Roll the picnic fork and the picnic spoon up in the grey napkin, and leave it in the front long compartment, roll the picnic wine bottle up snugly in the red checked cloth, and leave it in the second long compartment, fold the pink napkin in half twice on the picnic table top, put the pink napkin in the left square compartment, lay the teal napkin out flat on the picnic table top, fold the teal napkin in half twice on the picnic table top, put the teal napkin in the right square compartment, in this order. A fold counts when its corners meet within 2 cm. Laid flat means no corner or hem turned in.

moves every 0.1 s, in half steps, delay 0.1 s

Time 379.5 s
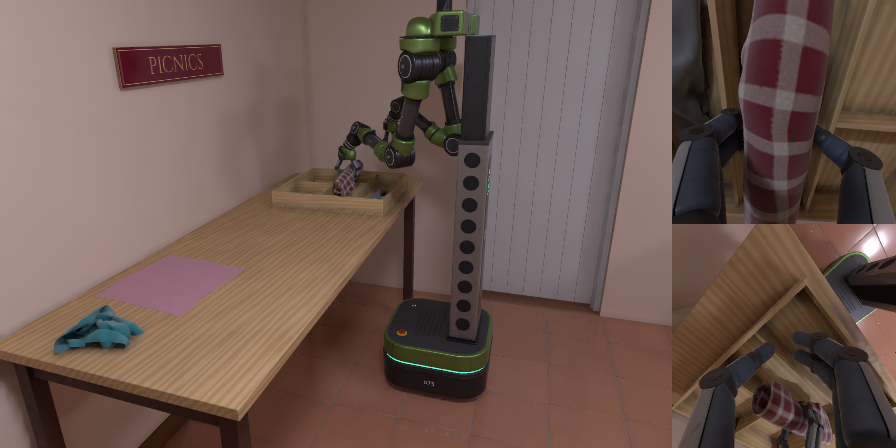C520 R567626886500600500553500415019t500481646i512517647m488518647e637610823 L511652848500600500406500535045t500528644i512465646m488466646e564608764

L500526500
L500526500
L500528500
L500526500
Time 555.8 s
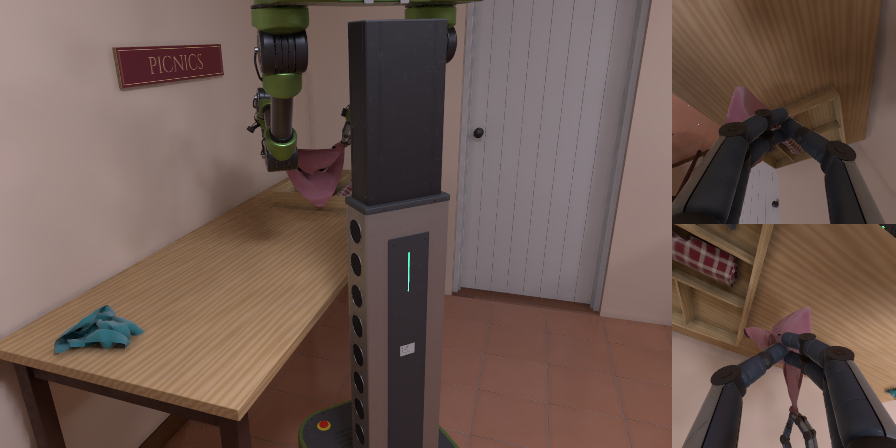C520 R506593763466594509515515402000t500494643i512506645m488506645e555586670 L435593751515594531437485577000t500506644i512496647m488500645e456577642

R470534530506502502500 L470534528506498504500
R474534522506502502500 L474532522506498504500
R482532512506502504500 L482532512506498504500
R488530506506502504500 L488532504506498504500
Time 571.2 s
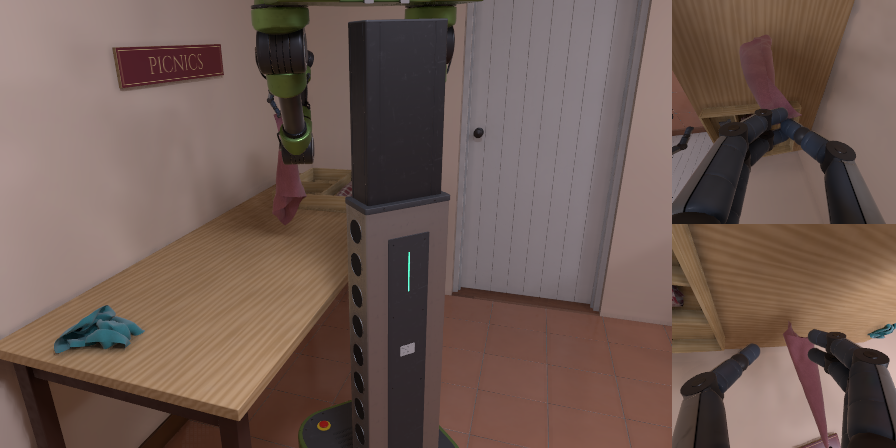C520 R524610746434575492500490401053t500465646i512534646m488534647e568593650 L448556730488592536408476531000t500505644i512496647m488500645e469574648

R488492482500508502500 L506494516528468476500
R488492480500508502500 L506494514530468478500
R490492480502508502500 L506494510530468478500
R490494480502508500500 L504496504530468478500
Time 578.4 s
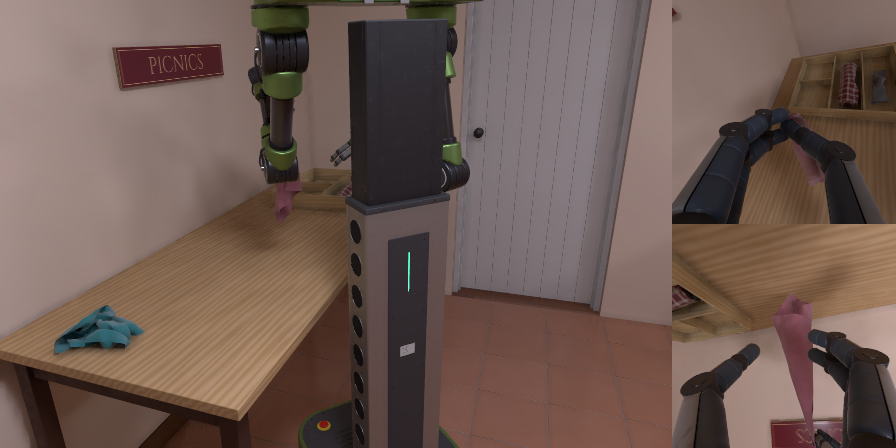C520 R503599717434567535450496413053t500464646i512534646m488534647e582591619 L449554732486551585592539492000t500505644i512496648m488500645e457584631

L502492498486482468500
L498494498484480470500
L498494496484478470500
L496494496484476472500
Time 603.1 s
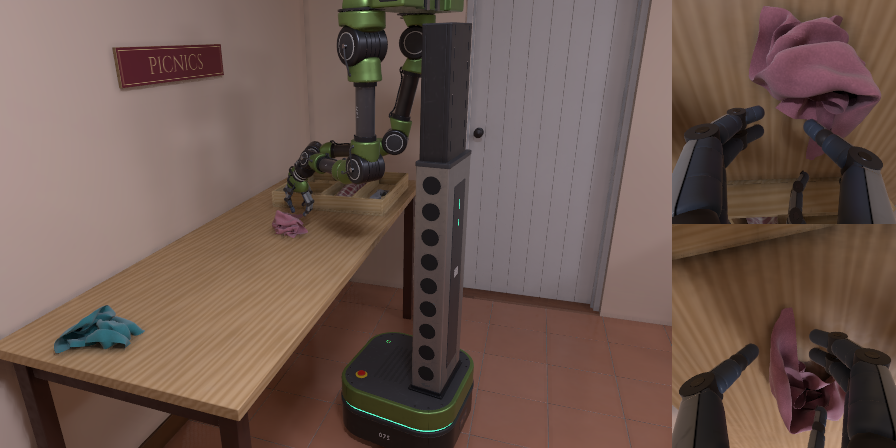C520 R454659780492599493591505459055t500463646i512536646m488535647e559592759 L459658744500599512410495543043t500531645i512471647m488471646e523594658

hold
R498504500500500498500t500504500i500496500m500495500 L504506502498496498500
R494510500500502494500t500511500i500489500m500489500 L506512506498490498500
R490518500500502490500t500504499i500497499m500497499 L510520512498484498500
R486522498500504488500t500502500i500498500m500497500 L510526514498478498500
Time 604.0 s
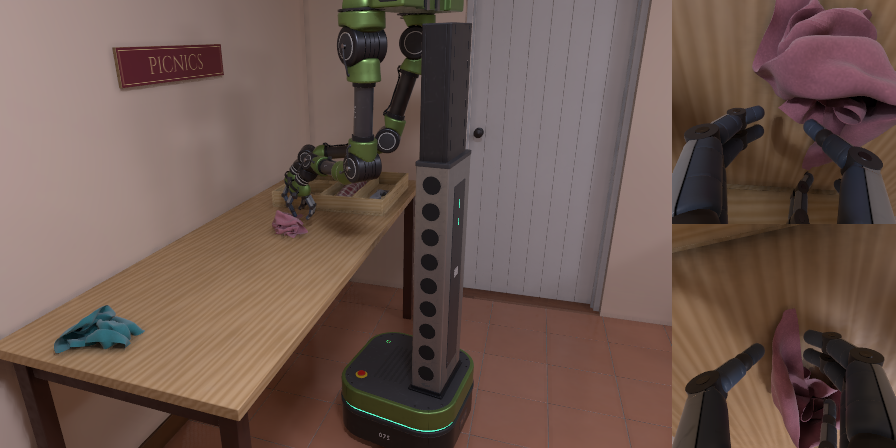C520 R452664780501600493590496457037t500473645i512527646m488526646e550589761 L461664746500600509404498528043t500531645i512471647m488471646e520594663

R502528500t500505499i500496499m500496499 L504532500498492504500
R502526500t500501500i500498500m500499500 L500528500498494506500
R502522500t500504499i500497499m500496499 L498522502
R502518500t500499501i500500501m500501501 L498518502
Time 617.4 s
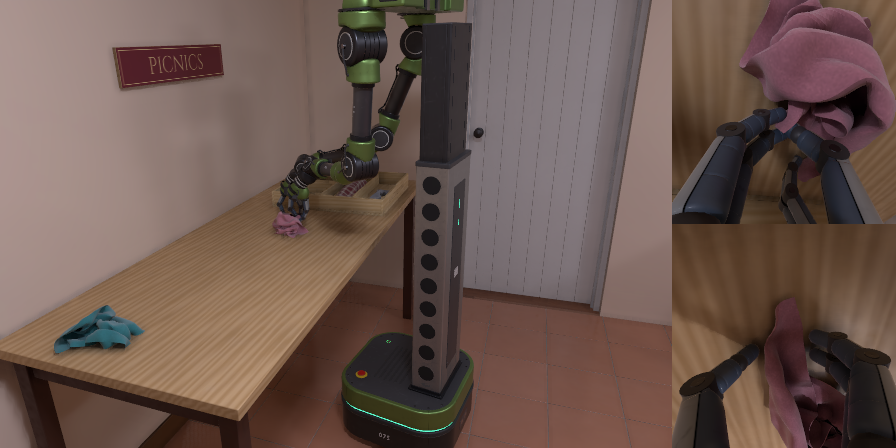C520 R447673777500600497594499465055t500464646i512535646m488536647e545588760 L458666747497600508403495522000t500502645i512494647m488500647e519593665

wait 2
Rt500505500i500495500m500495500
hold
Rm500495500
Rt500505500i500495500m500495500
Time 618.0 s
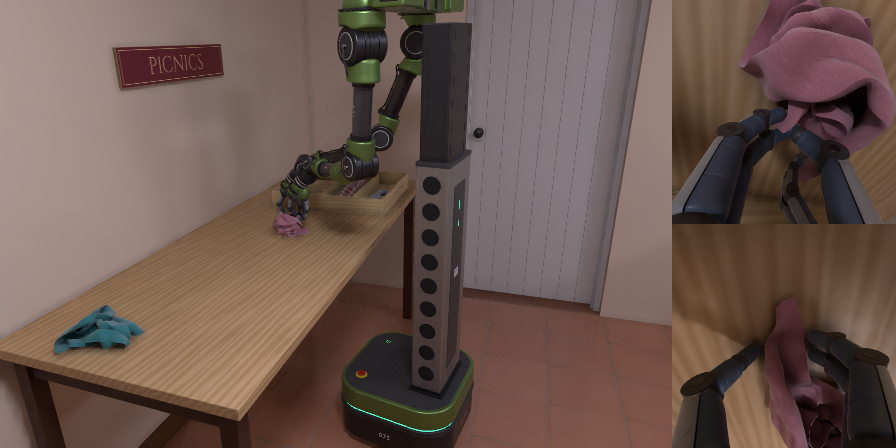C520 R447673777500600497594499465049t500466646i512532647m488532647e545588760 L458666747497600508403495522000t500502645i512494647m488500647e519593665

Rt500505500i500495500m500495500
Rt500505500i500495500m500494500
Rt500505500i500495500m500494500
Rt500505500i500495500m500494500
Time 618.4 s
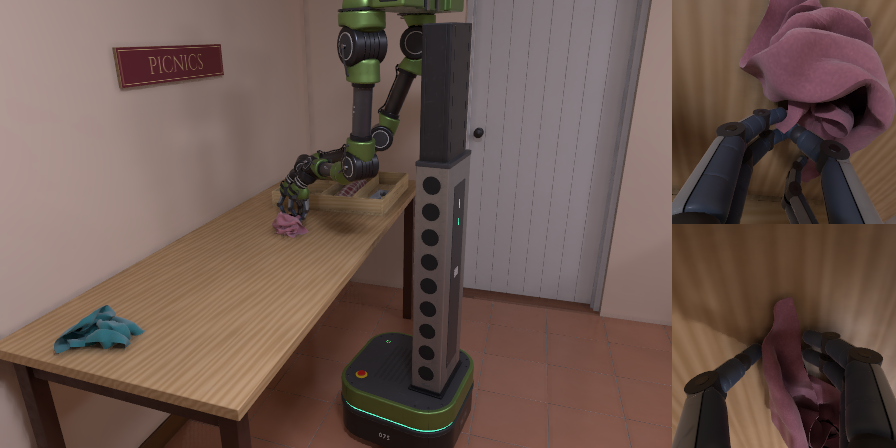C520 R447673777499600497594499465041t500469646i512527647m488526647e545588760 L458666747497600508403495522000t500502645i512494647m488500647e519593665

Rt500505500i500495500m500494500
Rt500505500i500495500m500494500
Rt500505500i500495500m500494500
Rt500505500i500495500m500494500
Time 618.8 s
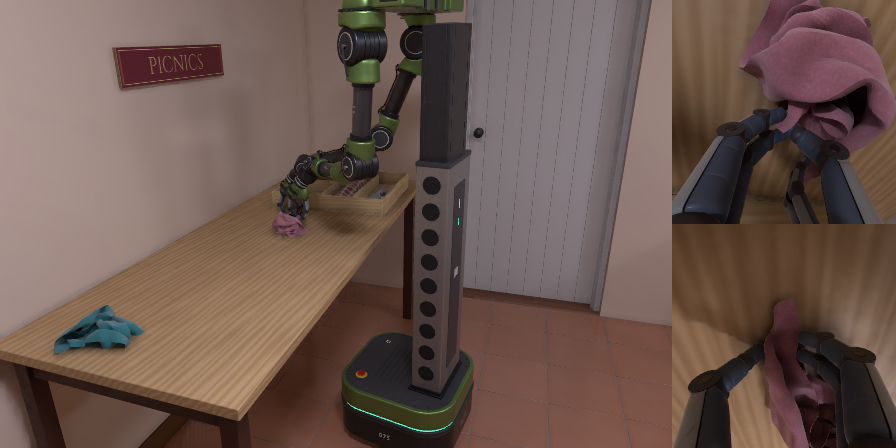C520 R447673777499600497594499465031t500473646i512522646m488520647e545588760 L458666747497600508403495522000t500502645i512494647m488500647e519593665

Rt500505500i500495500m500494500
Rt500506500i500495500m500494500
Ri500495500m500494500
Rt500506500i500495500m500494500
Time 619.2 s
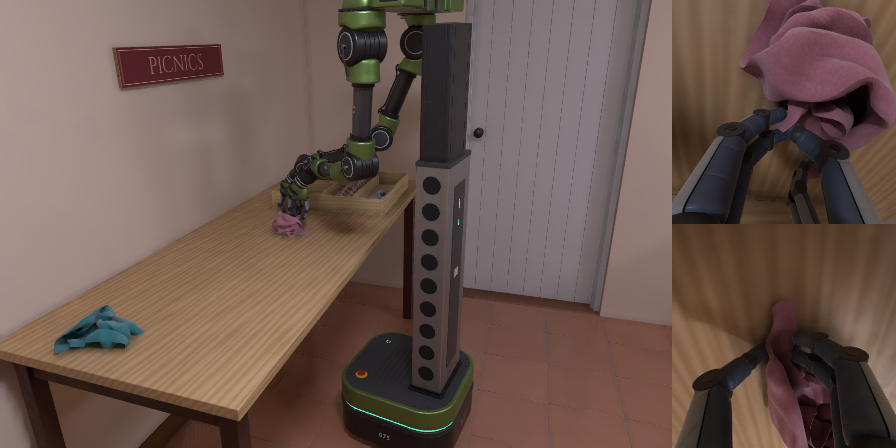C520 R447673777499600497594499465021t500477646i512516647m488513647e545588760 L458666747497600508403495522000t500502645i512494647m488500647e519593665

Rt500506500i500495500m500494500
Rt500506500i500495500m500494500
Rt500506500i500495500m500494500
Rt500506499i500495500m500493499
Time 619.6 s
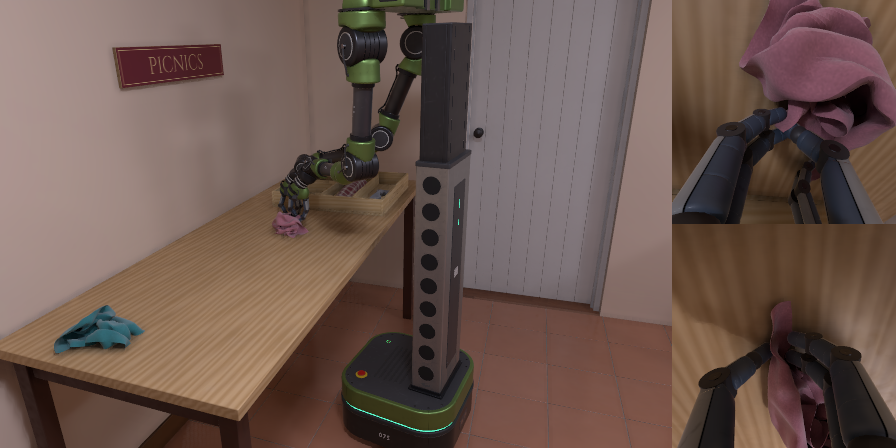C520 R447673777499600497594499465010t500482646i512511647m488507647e545588760 L458666747497600508403495522000t500502645i512494647m488500647e519593665

Rt500506500i500495500m500494499
Rt500506500i500495500
Ri500494500
Rt500507499i500494499
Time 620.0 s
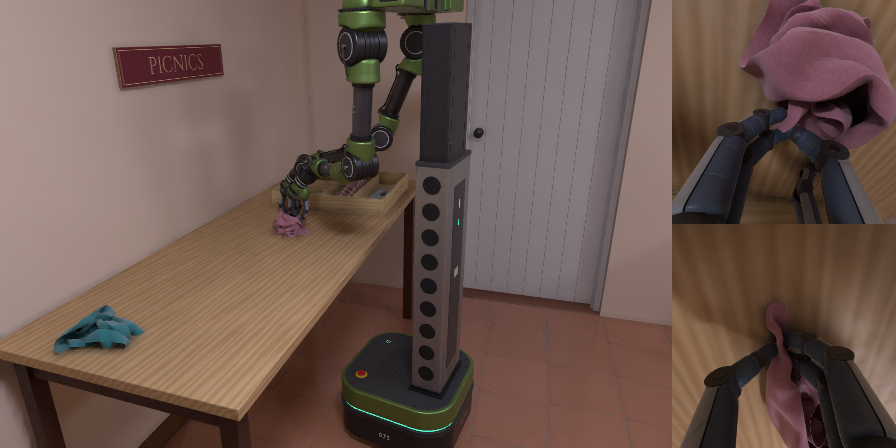C520 R447672777500600497594499465002t500486646i512507647m488503647e545588760 L458666747497600508403495522000t500502645i512494647m488500647e519593665

Rt500506499i500493499
Rt500506498i500495498m500495498
Rt500510496i500492497m500492497
R504508500t500512495i500491496m500490496
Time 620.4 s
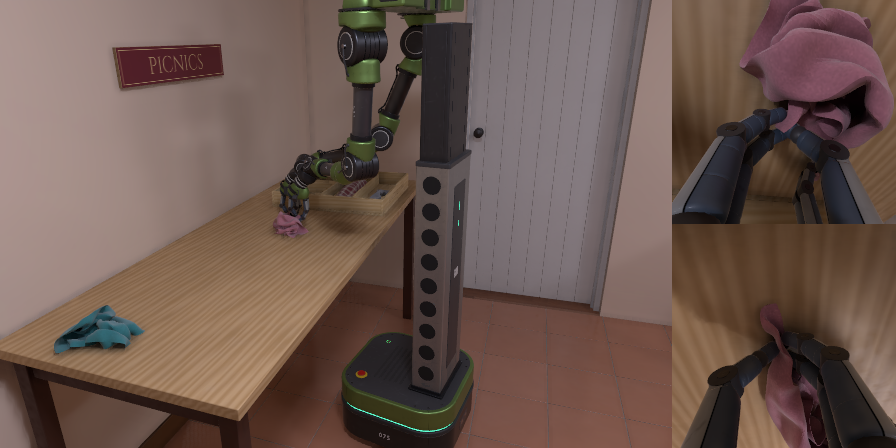C520 R447672776500600497594499465000t500487647i512505648m488503648e545588760 L458666747497600508403495522000t500502645i512494647m488500647e519593665

Ri500491496
hold
hold
hold
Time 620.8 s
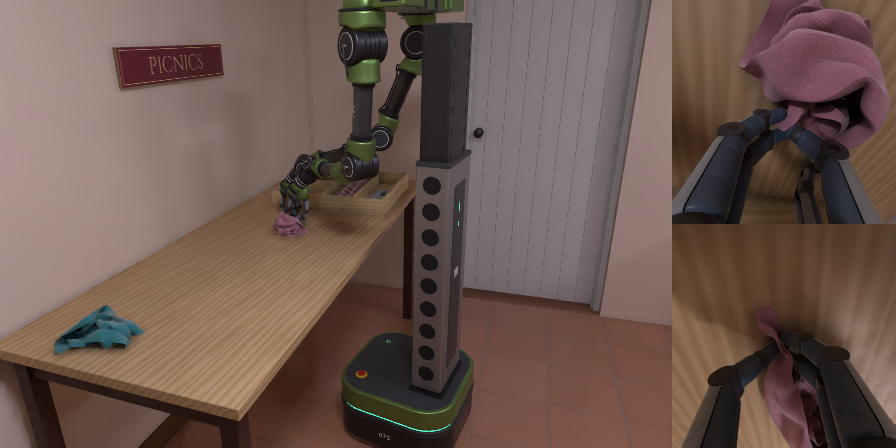C520 R447673776500600497594499465000t500488646i512505648m488502648e544588760 L458666747497600508403495522000t500502645i512495647m488500647e519593665

hold
hold
hold
hold
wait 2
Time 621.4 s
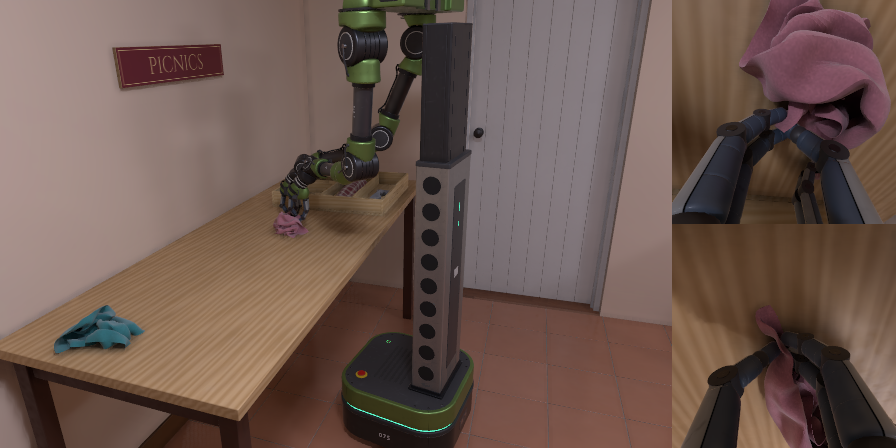C520 R447673776500600497593499465000t500488646i512505648m488502648e544588760 L458666747497600508403495522000t500502645i512495647m488500647e519593665

hold
hold
hold
hold
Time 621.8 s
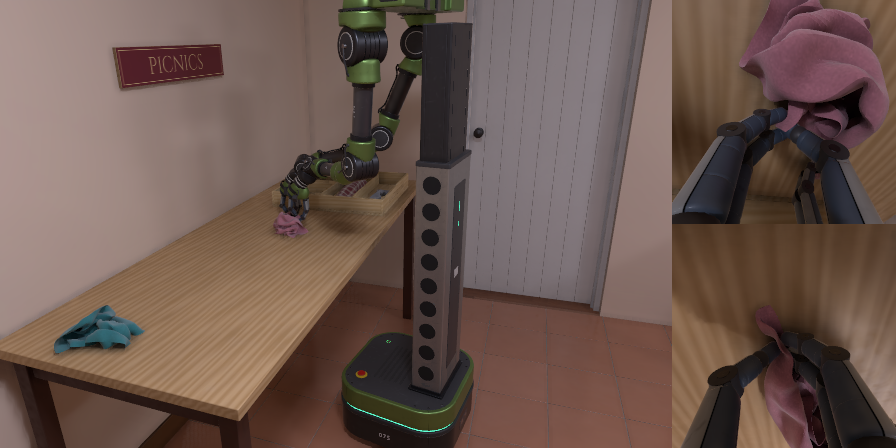C520 R447673776500600497593499465000t500488646i512505648m488502648e544588760 L458666747497600508403495522000t500502645i512495647m488500647e519593665

hold
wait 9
R502502500
R504504500t500515493i500488494m500488494
Rt500521489i500483491m500484491
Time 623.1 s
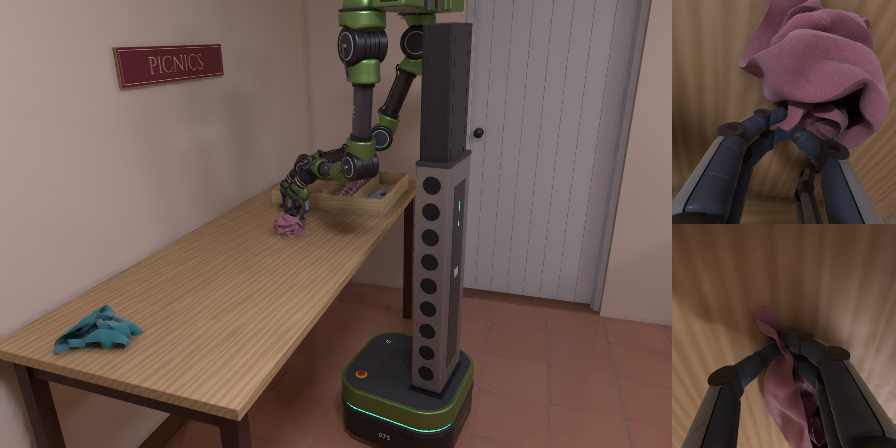C520 R447673776500600497593499465000t500488646i512505648m488502648e544588760 L458666747497600508403495522000t500502645i512495647m488500647e519593665

R506504500m500483491
hold
hold
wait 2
R504502500
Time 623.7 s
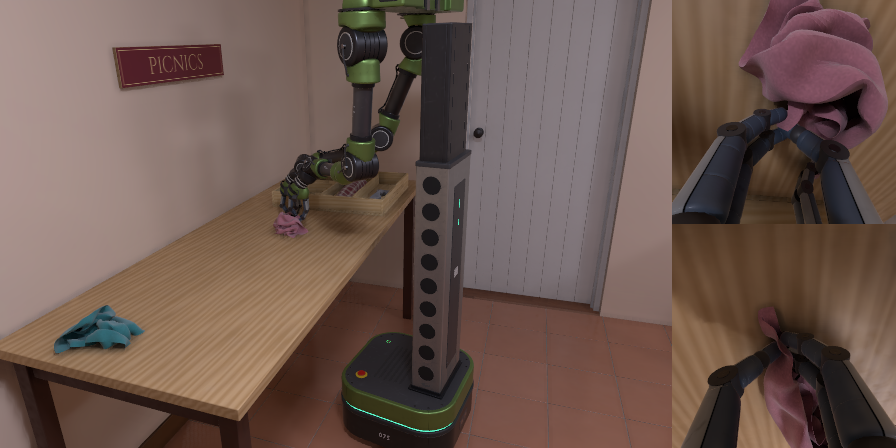C520 R447673777500600497594499465000t500490645i512505647m488502647e545588760 L458666747497600508403495522000t500502645i512495647m488500647e519593665

R504500500 L500496500
R506496500500502500500 L500494500502500500500
R506490498500502502500 L502490500
R506484498500504504500t500519491i500486493 L502486498
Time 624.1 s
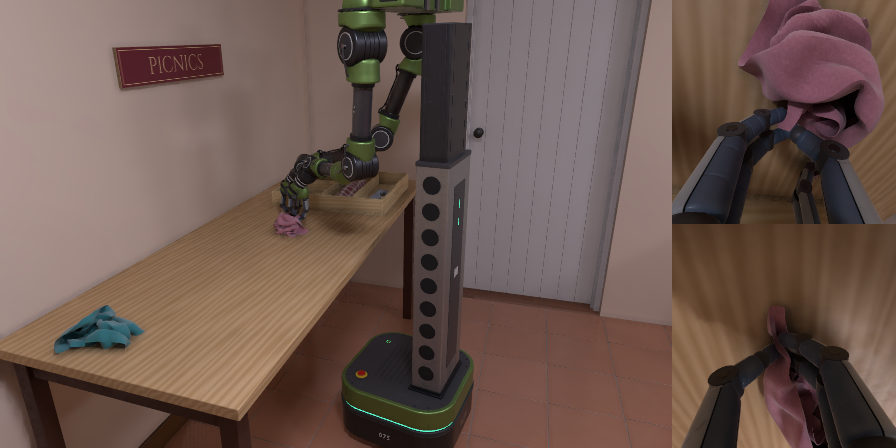C520 R448672777500600497593499464000t500491645i512503646m488502647e546588760 L458666747497600508403495522000t500502645i512495647m488500647e519593665

R506474498500504504500 L502478498502500500500
R508468500500506504500 L502472496
R508462502500506504500 L502466494504500498500
R508460502500506504500 L500462494
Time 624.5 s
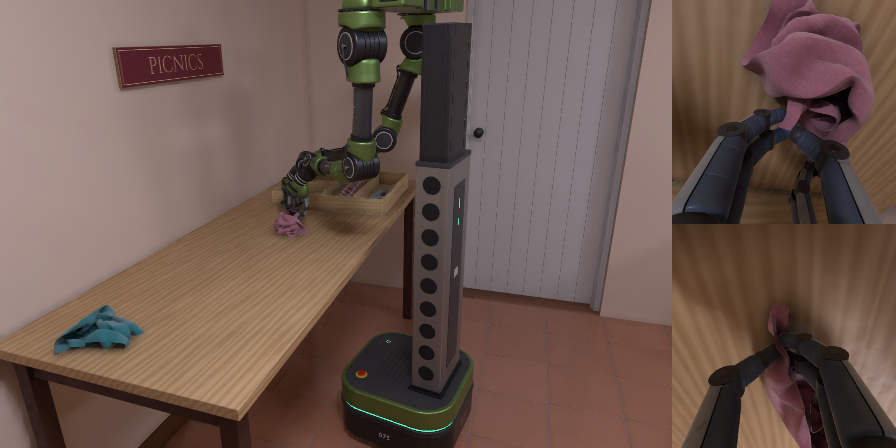C520 R449668777497600497592501461000t500491645i512503646m488502648e549589760 L458662747497599510403495522000t500502645i512495647m488500647e520594664

R506452504502506504500 L498458492
R508448504502506504500 L498454490502500500500
R508442504500506506500 L496450488504500500500
R508438506500506506500 L492444488504498500500
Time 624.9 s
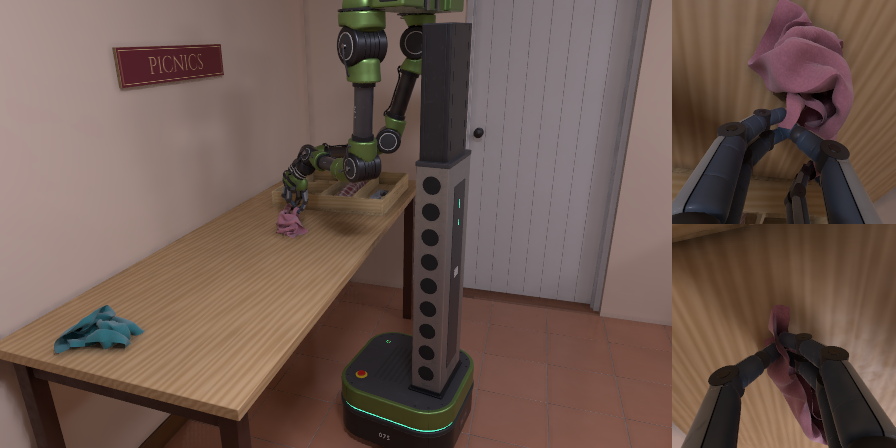C520 R450659777494600497591504458000t500491645i512503646m488502648e553591759 L457654745497599511403495522000t500502645i512495647m488500647e521594662

R510432508500508504500 L484438488504496500500
R510428510500508504500 L476434490504496502500
R512422512500506504500 L472430488504496502500
R512420516502506504500 L468426488504496502500
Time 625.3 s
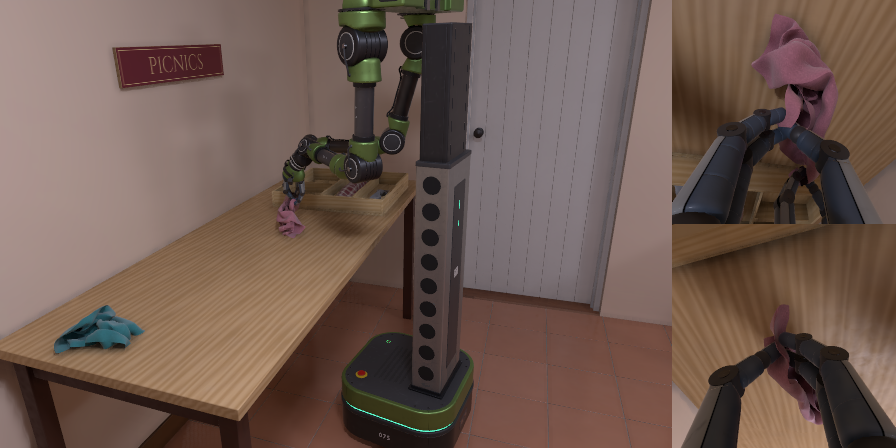C520 R451648779491600498589507454000t500491645i512503646m488502648e557591759 L454644744497599514402494520000t500502645i512495647m488500647e521594661

R512416518502506504500 L466422488504496502500
R510414520502506504500 L464420488504496502500
R510414518500506504500 L464418490504496502500
R512416516500506504500 L466420490
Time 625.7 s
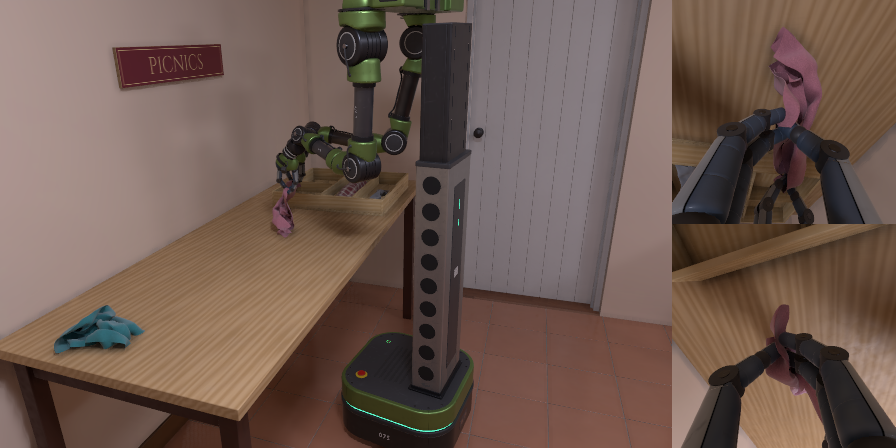C520 R453634782489599499587509452000t500491645i512503646m488502648e559592759 L448631742496599516402493517000t500502645i512495647m488500647e520594663

R512416514500506504500 L470420490502496502500
R512418514502506504500 L472420490502496502500
R512416514502506504500 L474422490502494502500
R512416512502506502500 L476422490
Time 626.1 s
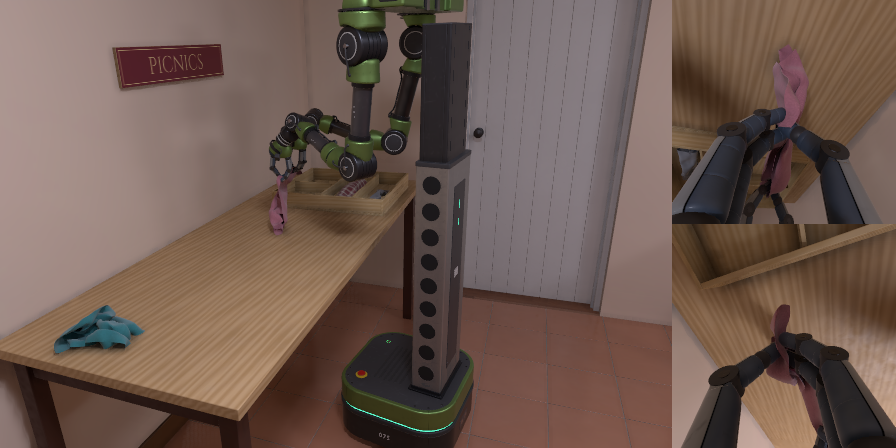C520 R454620785486599500585512449000t500491645i512503646m488502648e558592759 L442618740494598518401492515000t500502645i512495647m488500647e516593667

R512416512500506502500 L476422492502496500500
R510416510500506502500 L474422492502496500500
R510416512500506502500 L472424494502494502500
R512418512502506502500 L472424496502494502500
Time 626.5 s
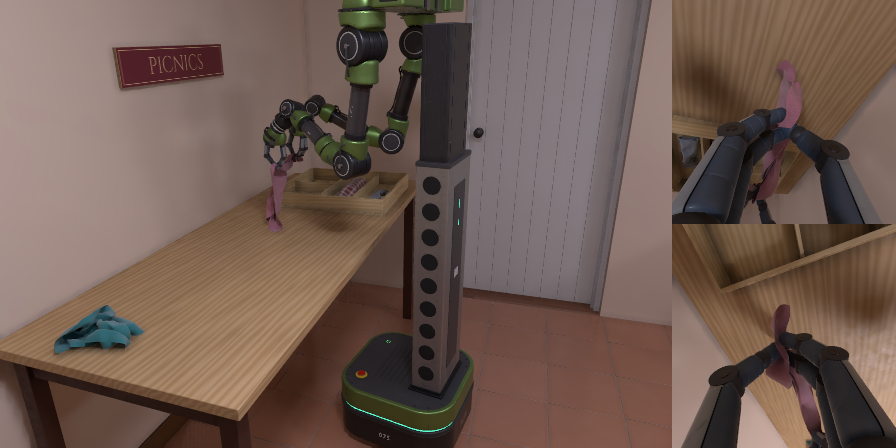C520 R456606787485599501583513446000t500491645i512503646m488502648e555591760 L438605740494598519401491512000t500502645i512495647m488500647e511592672

R512418512502506504500 L470424496
R512420512 L470422494502496502500
R512422510500504502500 L474424494502496502500
R510426510500504502500 L478428496502496500500
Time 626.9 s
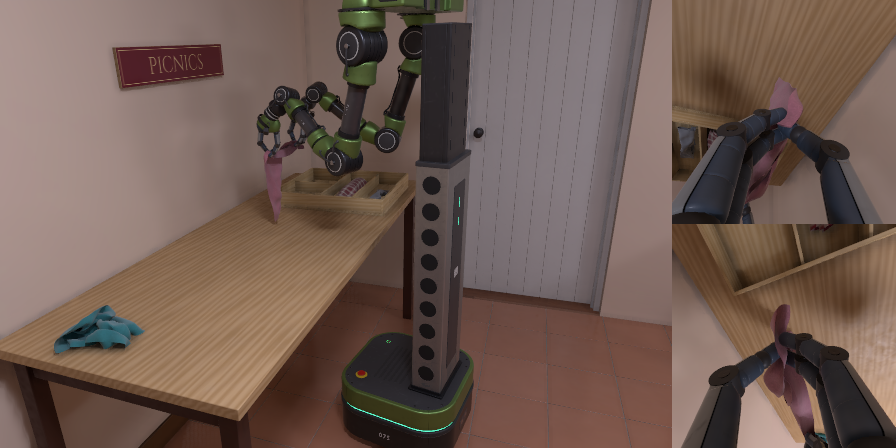C520 R457593789483599502581515444000t500491645i512503646m488502648e551590762 L433592739492598520401490509000t500502645i512495647m488500647e504590677

R510436508500506502500 L482436496502496500500
R508446508 L486446494
R508458508502504502500 L490458494
R508466508 L492470494500498502500
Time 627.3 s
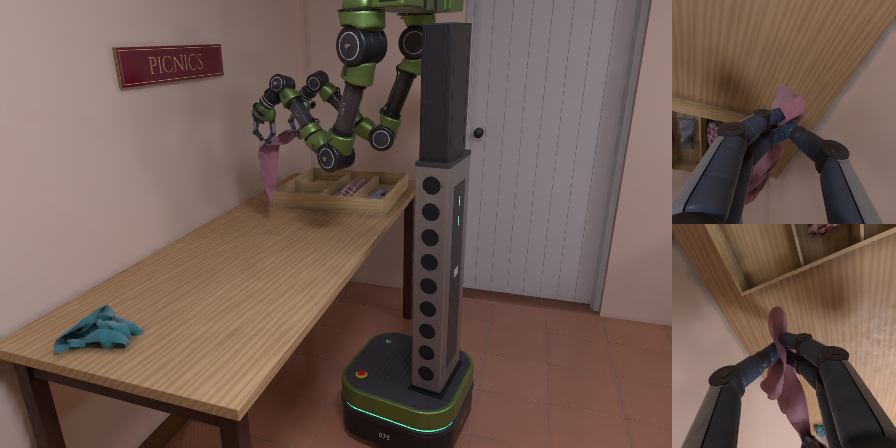C520 R458583790482598502580516442000t500491645i512503646m488502648e546588763 L430583739492597521401490508000t500502645i512494647m488500647e499588682

L494482496
R506490504
hold
hold
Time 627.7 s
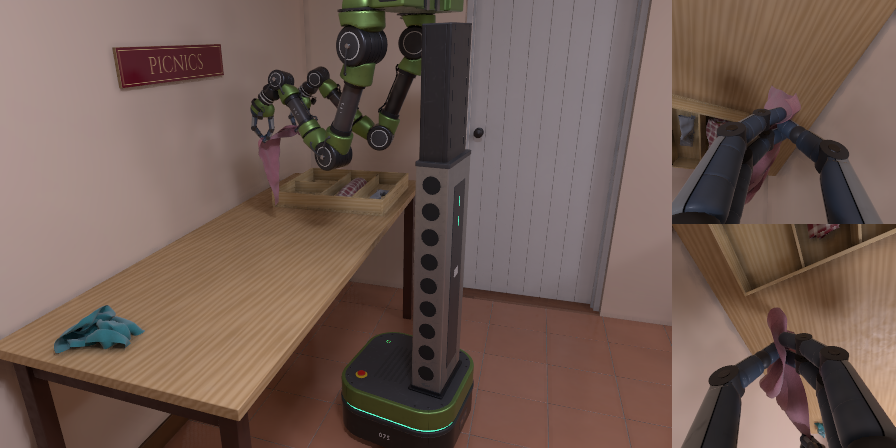C520 R459581790481598502579517442000t500491645i512503646m488502648e545588763 L429581739491597521401490507000t500501645i512494647m488499647e497587683

hold
hold
hold
hold
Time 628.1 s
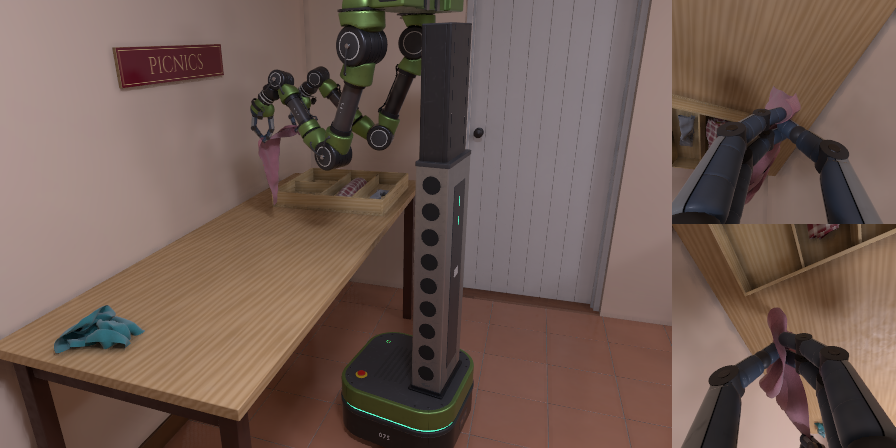C520 R459581790481598502579517442000t500491645i512503646m488502648e545588763 L429581739491597521401490507000t500501645i512494647m488499647e497587683

hold
hold
hold
hold
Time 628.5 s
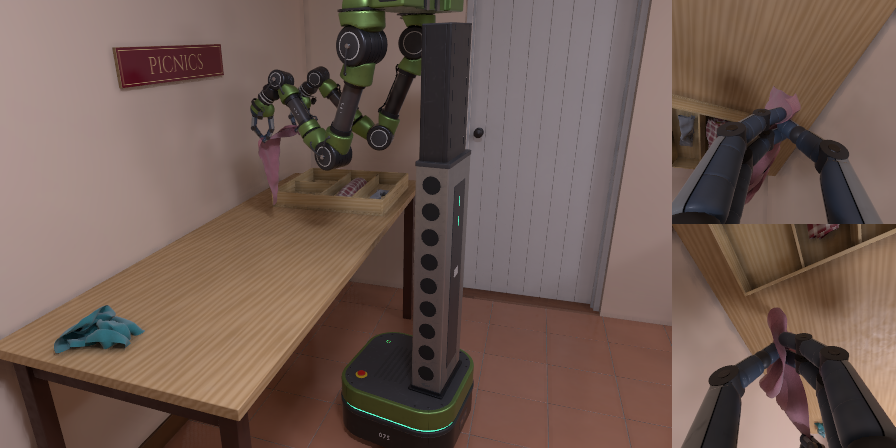C520 R459581790481598502579517442000t500491645i512503646m488502648e545588763 L429581739491597521401490507000t500501645i512494647m488499647e497587683

hold
hold
hold
hold
hold
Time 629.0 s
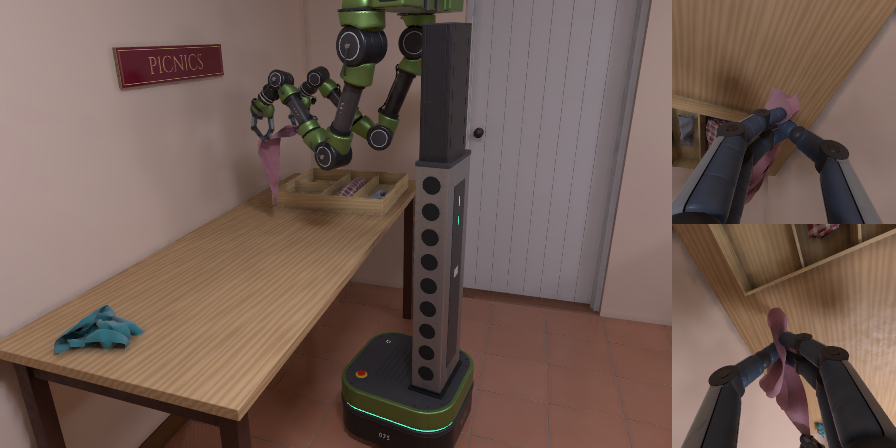C520 R459581790481598502579517442000t500491645i512503646m488502648e545588763 L429581739491597521401490507000t500501645i512494647m488499647e497587683

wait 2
R502498502 L502498496498498500500
R502496502
R500494502 L504496498
R500494502502502498500 L504496500
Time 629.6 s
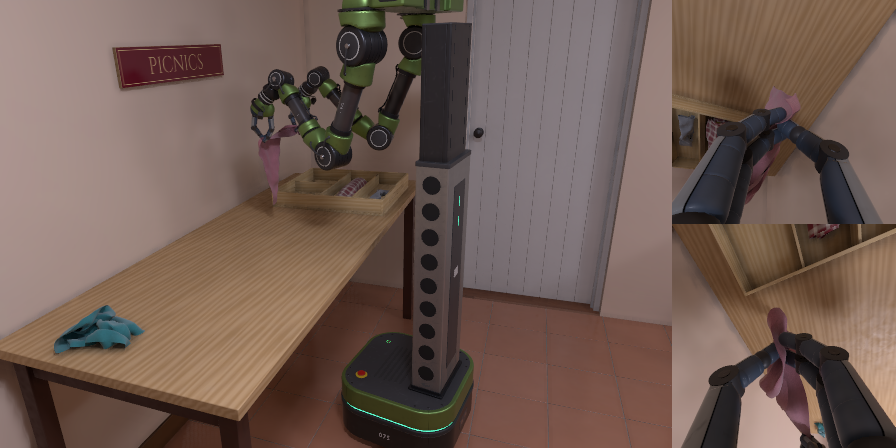C520 R459581790481598502579517442000t500491645i512503646m488502648e544587763 L429580739491597521401490506000t500501645i512494647m488499647e497587684

hold
hold
hold
hold
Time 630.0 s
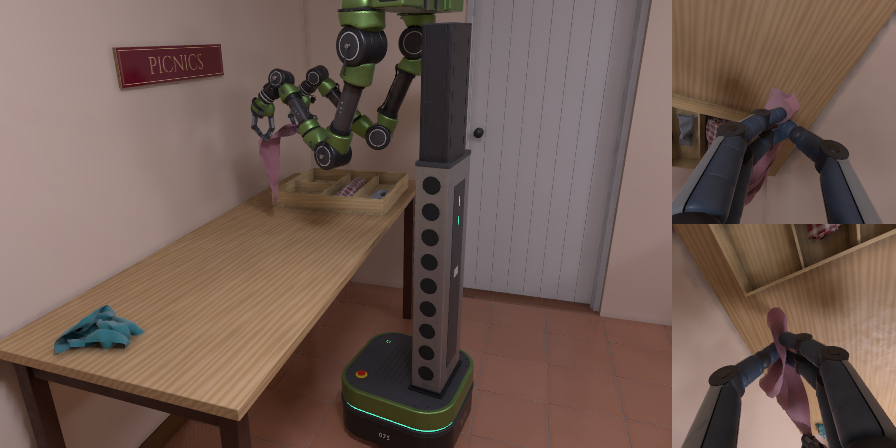C520 R458580790482598503579516441000t500491645i512503646m488502648e543587764 L429580739491597521401490506000t500501645i512494647m488499647e497587684

B499502498
B495508493
B491516486
B487524479
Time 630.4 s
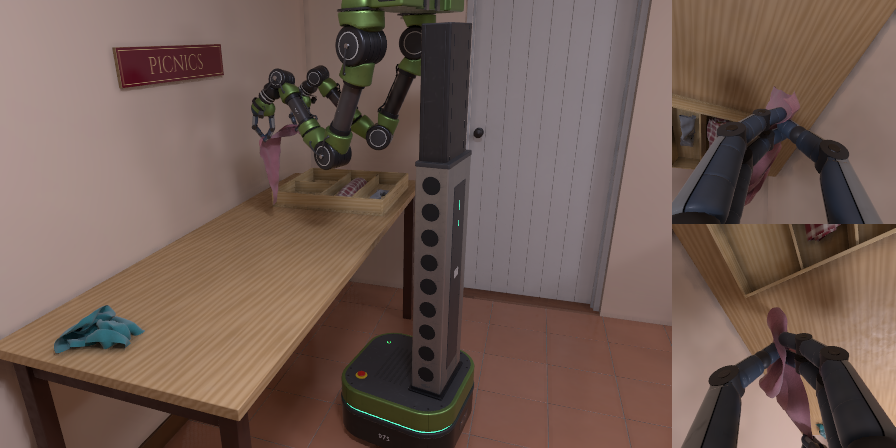C520 R460580790482598503578516439000t500491645i512503646m488502648e545587760 L430580740492598520401490508000t500501645i512494647m488499647e497587681

B484531473
B480538467
B478543462
B475548458
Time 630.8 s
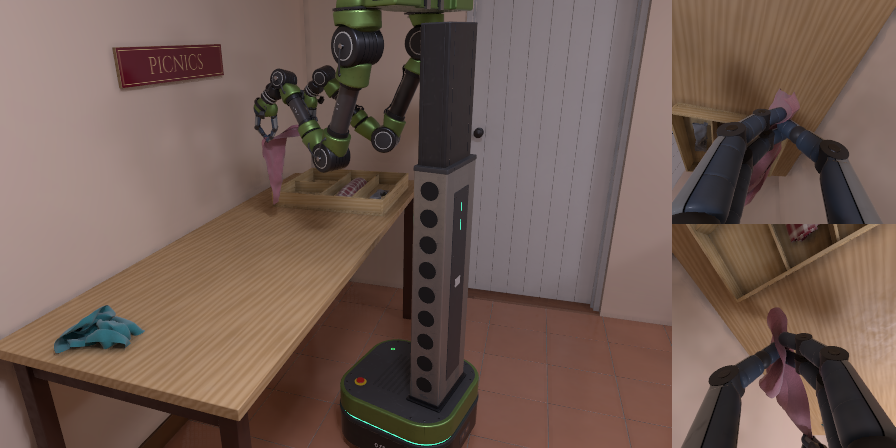C520 R469580781483598505572516432000t500491645i512503646m488502648e550587744 L434580734494597522402490518000t500501645i512494647m488499647e495587670

B473553454
B471557450
B470560448
B469561446
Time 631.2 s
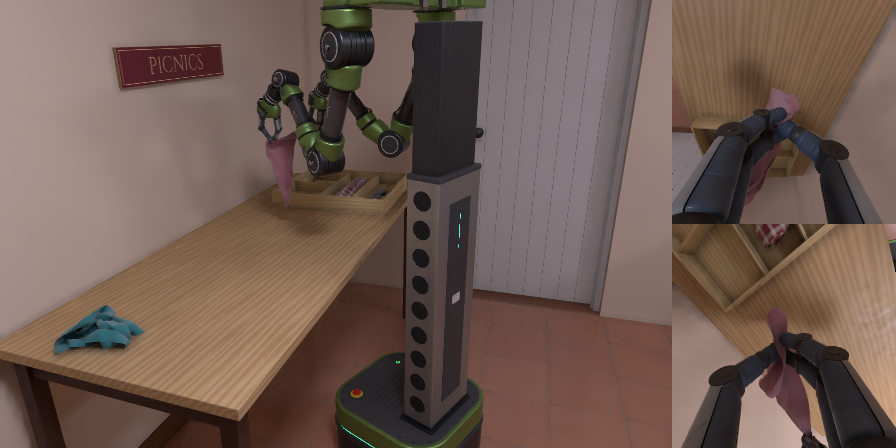C520 R480580767483598508561516422000t500491645i512503646m488502648e555587719 L439580726497597522406490532000t500501645i512494647m488499647e489587654

B469562445
B469562446
B470562447
B471559448
